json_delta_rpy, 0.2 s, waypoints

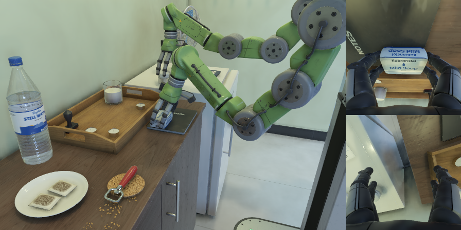R 627 -276 985, 0 0 -100, 29 96 0, 126, tips 18 -74 147, 18 74 147, -18 74 147, -18 -74 147. L 550 44 887, 34 -1 -94, 1 100 -1, 89, tips 18 53 147, 18 -52 146, -18 -52 146, -18 53 147. Camera 218 922 1334, 28 -86 -42, -95 -32 1

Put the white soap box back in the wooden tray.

{"right": {"position": {"x": 0.1, "y": 0.1, "z": -0.1}, "rotation": {"roll": -0.1, "pitch": 0.0, "yaw": 0.8}}, "left": {"position": {"x": 0.1, "y": 0.6, "z": 0.9}, "grip": 0.55, "thumb": {"thumb_x": 0.0, "thumb_y": -19.2, "thumb_z": -1.0}, "index": {"index_x": 0.0, "index_y": 29.8, "index_z": -2.9}, "middle": {"middle_x": 0.0, "middle_y": 29.1, "middle_z": -2.5}, "ring": {"ring_x": 0.0, "ring_y": -30.3, "ring_z": -3.1}}}
